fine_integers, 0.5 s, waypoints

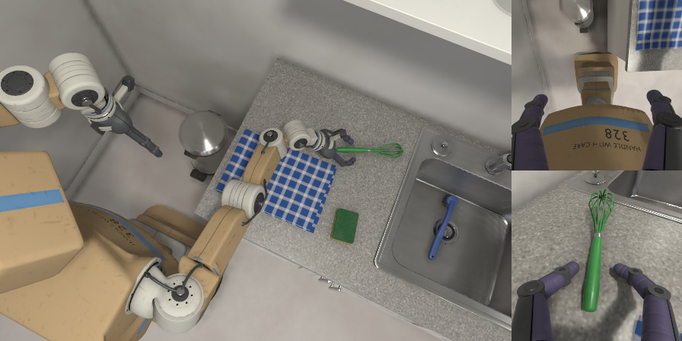R 625 -512 925, 37 -73 -57, -89 -45 0, 44, tips 0 -31 146, 0 30 147. L 284 -14 1244, 0 0 -100, 0 -100 0, 126, tips 0 75 146, 0 -74 147. Camera 142 -389 1956, 27 12 -96, 43 -90 1
62469,-51207,92509,20660,-12648,10755,4432,0,-3120,14643,0,2972,14654,28387,-1417,124373,-31395,2,30,12610,0,7457,14601,0,-7407,14654

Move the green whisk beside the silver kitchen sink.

62480,-51214,92489,20676,-12653,10757,2369,0,-2003,14576,0,2052,14662,28383,-1426,124372,-31404,4,20,12610,0,7458,14601,0,-7407,14654
